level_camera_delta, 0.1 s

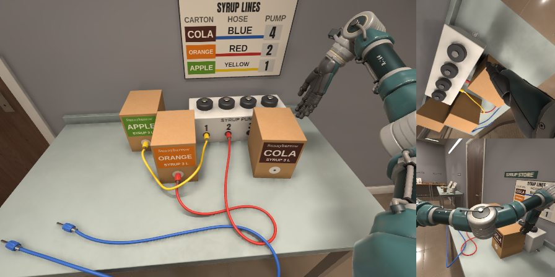R 255 286 573, -93 37 4, 37 93 -2, 30, tips 55 104 74, 27 143 97, 4 153 102, -18 145 97, -40 123 85. Base. Head -24 40. Camera 1410, 0 65 76, 100 0 0

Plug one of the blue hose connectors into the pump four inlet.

R499525500500500500499t500500500i500500500r500499500l500499500 B500500500 E501500
